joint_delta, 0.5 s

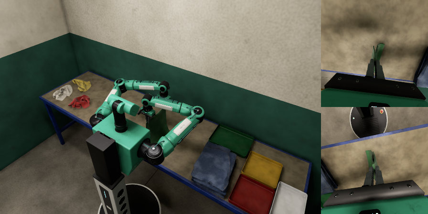R joints 103 15 -80 121 108 -95 109, 360 23 294, 0 0 -100, 1 100 0, 7. L joints 100 20 -85 92 100 -98 -108, 576 20 293, 0 -1 -100, -1 -100 1, 4. Torso joints 616. Base. Camera -639 -777 1470, 64 44 -63, 56 -83 0

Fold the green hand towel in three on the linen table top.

R469449458477444530516501 L467552484545469523486496 T503 B500500500
